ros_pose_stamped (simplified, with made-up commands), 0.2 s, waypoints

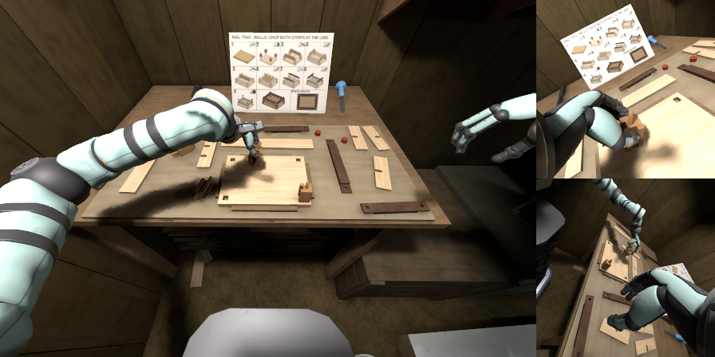R 386 -352 255, 0 0 -100, 46 89 0, 38, tips 13 14 105, 17 65 105, 3 65 105. L 544 37 115, -2 -35 -94, -100 -3 3, 22, tips 12 -22 104, 18 -56 105, 4 -57 105. Base. Head 1 42. Camera 152 -1 465, 64 1 -77, 1 -100 0
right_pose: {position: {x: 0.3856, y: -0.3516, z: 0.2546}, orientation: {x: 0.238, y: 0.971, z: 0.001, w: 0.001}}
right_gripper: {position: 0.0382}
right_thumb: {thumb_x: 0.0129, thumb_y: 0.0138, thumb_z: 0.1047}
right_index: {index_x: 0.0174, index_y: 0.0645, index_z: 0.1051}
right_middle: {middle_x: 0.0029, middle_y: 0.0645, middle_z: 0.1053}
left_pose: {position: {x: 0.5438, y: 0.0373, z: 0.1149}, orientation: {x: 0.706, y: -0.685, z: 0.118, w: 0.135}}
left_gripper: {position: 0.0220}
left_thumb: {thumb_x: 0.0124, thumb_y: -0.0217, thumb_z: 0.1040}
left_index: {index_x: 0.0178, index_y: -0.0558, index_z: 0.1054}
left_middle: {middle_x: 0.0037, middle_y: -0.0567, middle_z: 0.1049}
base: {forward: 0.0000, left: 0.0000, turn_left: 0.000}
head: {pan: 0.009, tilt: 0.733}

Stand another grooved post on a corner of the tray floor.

right_pose: {position: {x: 0.3856, y: -0.3515, z: 0.2546}, orientation: {x: 0.238, y: 0.971, z: 0.001, w: 0.001}}
right_thumb: {thumb_x: 0.0124, thumb_y: 0.0134, thumb_z: 0.1043}
right_index: {index_x: 0.0174, index_y: 0.0646, index_z: 0.1051}
right_middle: {middle_x: 0.0030, middle_y: 0.0640, middle_z: 0.1052}
left_pose: {position: {x: 0.5616, y: -0.0127, z: 0.1132}, orientation: {x: 0.689, y: -0.677, z: 0.180, w: 0.187}}
left_gripper: {position: 0.0074}
left_thumb: {thumb_x: 0.0136, thumb_y: -0.0309, thumb_z: 0.1013}
left_index: {index_x: 0.0174, index_y: -0.0481, index_z: 0.1034}
left_middle: {middle_x: 0.0037, middle_y: -0.0533, middle_z: 0.1038}
base: {forward: -0.0003, left: -0.0001, turn_left: 0.000}
head: {pan: 0.011, tilt: 0.733}
